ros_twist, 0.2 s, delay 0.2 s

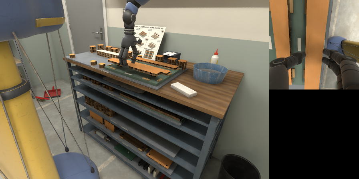R 410 -399 968, 0 1 -100, -92 39 1, 50, tips 0 -37 176, 15 36 178, -15 36 178. Base. Camera -480 -687 1267, 85 24 -46, 28 -96 1

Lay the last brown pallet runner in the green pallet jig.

twist: {linear: {x: -0.002, y: -0.001, z: -0.004}, angular: {x: 0.00, y: 0.00, z: 0.00}}
gripper: {position: 0.035}
thumb: {thumb_x: 0.000, thumb_y: 0.000, thumb_z: 0.000}
index: {index_x: 0.000, index_y: 0.000, index_z: 0.000}
middle: {middle_x: 0.000, middle_y: 0.000, middle_z: 0.000}
cmd_vel: {linear: {x: 0.000, y: 0.000}, angular: {z: 0.00}}
